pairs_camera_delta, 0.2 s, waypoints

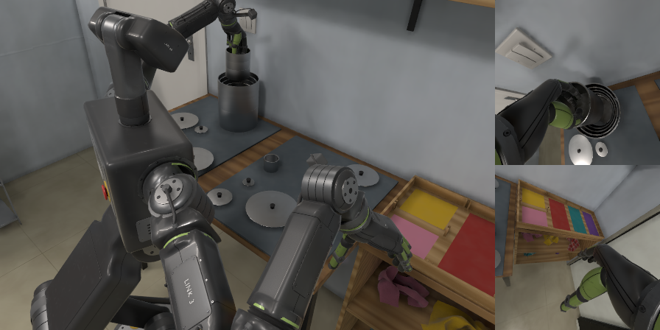R 214 173 690, -2 81 59, 98 -9 16, 96, tips 15 -12 123, 21 106 124, 4 106 125, -13 107 122, -28 104 102. L -40 -410 1434, -8 88 46, -40 40 -83, 17, tips 16 -44 118, 24 -82 125, 6 -70 125, -10 -40 66, -22 -39 60. Base. Camera 1611, 2 -81 -59

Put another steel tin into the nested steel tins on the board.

R: position x=+0 y=+0 z=+0 rotation rx=+0.1 ry=+0.0 rz=+0.0 | L: position x=+0 y=+0 z=+0 grip=+61 thumb thumb_x=+3 thumb_y=+43 thumb_z=+3 index index_x=+0 index_y=+0 index_z=+0 middle middle_x=-1 middle_y=-35 middle_z=-4 ring ring_x=+0 ring_y=+0 ring_z=+0 little little_x=+0 little_y=+0 little_z=+0 | base forward=+0 left=+0 turn_left=+0.0
